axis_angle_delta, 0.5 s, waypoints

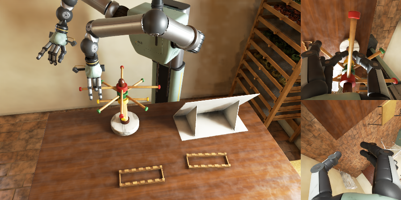R 537 -296 402, 50 0 -87, 82 31 47, 48, tips 0 -34 145, 23 32 146, 0 31 147, -23 102 129. L 490 -63 309, 0 0 -100, -75 -66 0, 6, tips 0 12 145, 23 -79 145, 0 -12 146, -23 -78 145. Base. Camera 1044 662 1036, -60 -42 -68, -59 81 2

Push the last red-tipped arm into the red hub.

right position: 0.0 0.0 0.0; rotation: -0.99 0.14 -0.04 0.1; gripper: 4.8; thumb: 0.0 0.0 0.0; index: 0.0 0.0 0.1; middle: 0.0 0.0 0.0; ring: 0.0 0.0 0.0
left position: -0.8 0.9 -0.1; gripper: 0.0; thumb: 0.0 -1.0 -0.4; index: 0.0 0.1 0.0; middle: 0.0 1.7 -0.8; ring: 0.0 0.0 0.0
base: 0.0 0.0 0.0
